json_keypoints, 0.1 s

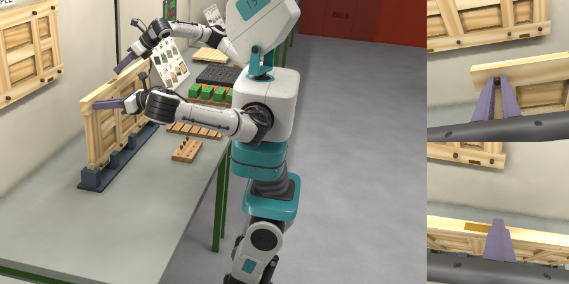R 642 -80 388, 71 0 -71, 0 -100 0, 0. L 620 141 323, 97 -1 -25, -1 -100 0, 13. Base. Camera -91 1496 939, 18 -88 -45, -97 -23 6
{"right": {"points": [557.0, -80.3, 473.3, 641.8, -70.1, 388.4, 641.8, -90.1, 388.3]}, "left": {"points": [504.1, 142.2, 352.8, 620.1, 124.8, 322.6, 620.4, 157.4, 322.6]}, "base": [0.0, 0.0, 0.000]}

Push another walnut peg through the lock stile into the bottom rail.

{"right": {"points": [557.2, -80.1, 473.0, 642.0, -69.9, 388.2, 642.0, -89.9, 388.1]}, "left": {"points": [497.9, 142.0, 352.6, 613.8, 130.8, 321.7, 614.0, 150.8, 321.7]}}
